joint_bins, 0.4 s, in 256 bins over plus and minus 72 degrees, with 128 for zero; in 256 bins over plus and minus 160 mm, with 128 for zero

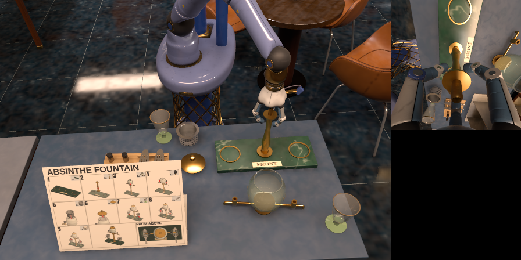R joints -48 36 -1 91 1 53 59, 405 376 208, 1 1 -100, 98 -22 0, 34, tips 0 -25 147, 22 13 146, -22 12 146. Torso joints 588. Base. Camera 1256 309 1065, -66 -16 -74, -17 98 -5

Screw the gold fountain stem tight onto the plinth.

141 129 147 127 114 129 57 62 128 128 128 128 128 128 128 128 128 128 128 128 128
